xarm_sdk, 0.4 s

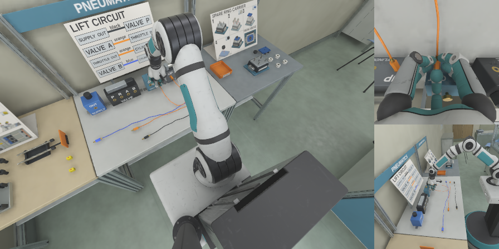R 690 -62 61, 14 0 -99, 80 58 11, 20, tips 0 -15 144, 18 -6 148, 13 14 145, 12 -17 93, -17 -8 145. Base. Camera -1 152 773, 41 -26 -87, -53 -85 0
arm.set_servo_cartesian([690.3, -62.1, 61.5, 173.6, 4.5, 125.5])
arm.set_gripper_position(109)
arm.move_thumb(0.0, -14.5, 144.1)
arm.move_index(17.7, -6.2, 147.8)
arm.move_middle(13.3, 13.6, 144.8)
arm.move_ring(12.2, -16.8, 93.4)
arm.move_little(-17.0, -8.4, 144.7)
base.move(0.0, 0.0, 0.0)

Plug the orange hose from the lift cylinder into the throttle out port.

arm.set_servo_cartesian([690.4, -62.3, 61.0, 173.6, 4.5, 125.5])
arm.set_gripper_position(145)
arm.move_thumb(0.0, -24.7, 150.6)
arm.move_index(13.5, -7.2, 145.1)
arm.move_middle(13.1, 13.5, 144.8)
arm.move_ring(12.8, -17.2, 93.7)
arm.move_little(-17.1, -8.6, 144.9)
base.move(0.2, 0.0, 0.0)
